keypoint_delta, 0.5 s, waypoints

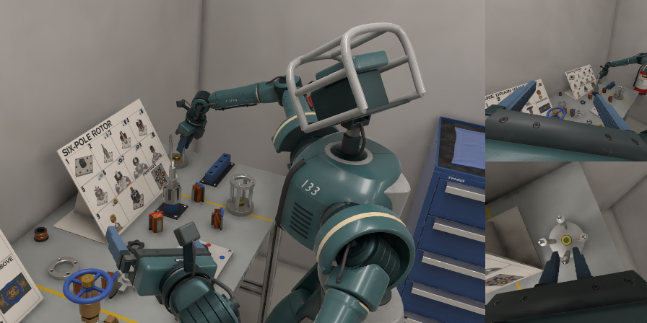R -135 868 1621, -29 94 19, 52 -1 85, 26. L -100 501 637, -49 7 87, 85 27 45, 110. Base. Camera 948, 4 49 87, 100 -9 0

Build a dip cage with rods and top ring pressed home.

R500449492501500500500500501 L500500500 B500500500
